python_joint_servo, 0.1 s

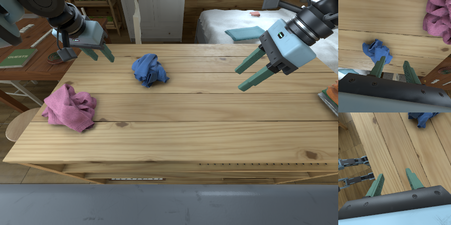R joints 126 57 -76 113 -69 83 -22, 470 -195 1044, 7 42 -90, 99 -17 0, 60. L joints 135 46 -93 101 84 -78 47, 596 225 1024, 42 -7 -91, 17 99 0, 50. Torso joints 377. Base. Head 0 55. Camera 197 1 1268, 57 0 -82, 0 -100 0
right.servo_j([2.197, 0.995, -1.328, 1.967, -1.210, 1.447, -0.380])
right.gripper.move(0.060)
left.servo_j([2.356, 0.810, -1.628, 1.769, 1.471, -1.369, 0.813])
left.gripper.move(0.050)
torso.move(0.377)
base.move(0.000, 0.000, 0.000)
head.move(0.001, 0.960)

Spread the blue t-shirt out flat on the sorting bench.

right.servo_j([2.197, 0.996, -1.328, 1.966, -1.210, 1.447, -0.381])
left.servo_j([2.356, 0.809, -1.628, 1.768, 1.471, -1.369, 0.813])
base.move(0.000, 0.010, 0.000)
